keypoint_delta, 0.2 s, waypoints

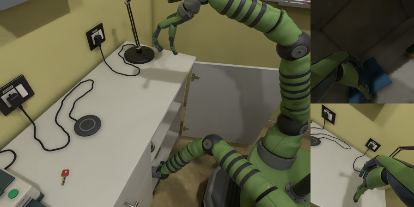R 51 412 713, 0 100 0, -91 0 41, 50, tips 15 8 146, 23 73 144, 6 74 144. L -115 1252 560, -32 94 5, 83 31 -46, 66, tips 15 0 145, 23 -81 144, 6 -81 144. Camera 1379, 0 72 70, 100 0 0

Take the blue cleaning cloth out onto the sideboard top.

R500500500496500502505500499t500500500i500500500m500500500 L499502499504501499497498503t500500499i500501500m500501500
